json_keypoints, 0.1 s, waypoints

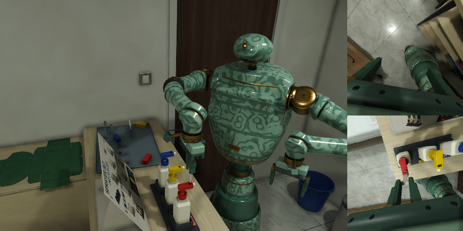R 551 -7 1128, 0 1 -100, -58 -82 0, 18. L 269 282 991, 0 0 -100, 0 -100 0, 110. Base. Camera 1215 376 1694, -74 -52 -42, -58 82 1
{"right": {"points": [550.5, -7.9, 1247.7, 561.5, 8.2, 1127.8, 539.5, -22.7, 1127.6]}, "left": {"points": [269.6, 282.3, 1111.3, 269.5, 217.3, 991.3, 269.5, 347.3, 991.3]}, "base": [0.0, 0.0, 0.000]}

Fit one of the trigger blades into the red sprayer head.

{"right": {"points": [551.0, -6.3, 1240.2, 556.7, 2.1, 1120.2, 545.1, -14.2, 1120.2]}, "left": {"points": [269.8, 281.9, 1112.0, 269.7, 216.9, 992.0, 269.7, 346.9, 992.0]}, "base": [0.0, 0.1, -0.001]}
